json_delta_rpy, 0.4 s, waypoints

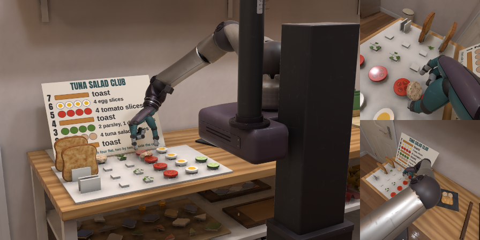R 569 140 65, -35 -3 -93, -10 99 1, 42, tips 14 7 124, 15 86 125, 7 43 74, -10 40 66, -22 40 59. Base. Camera -831 708 529, 87 -44 -24, -45 -89 -1

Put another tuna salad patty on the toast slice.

{"arm": {"position": {"x": -1.2, "y": 2.3, "z": -32.3}, "rotation": {"roll": -0.3, "pitch": 0.5, "yaw": 0.0}, "thumb": {"thumb_x": 0.1, "thumb_y": 0.7, "thumb_z": 0.0}, "index": {"index_x": 0.0, "index_y": -0.6, "index_z": 0.0}, "middle": {"middle_x": 0.0, "middle_y": 0.0, "middle_z": -0.7}, "ring": {"ring_x": 0.0, "ring_y": 0.0, "ring_z": -0.2}, "little": {"little_x": 0.3, "little_y": 0.0, "little_z": -0.4}}, "base": {"forward": 0.0, "left": 0.1, "turn_left": 0.0}}
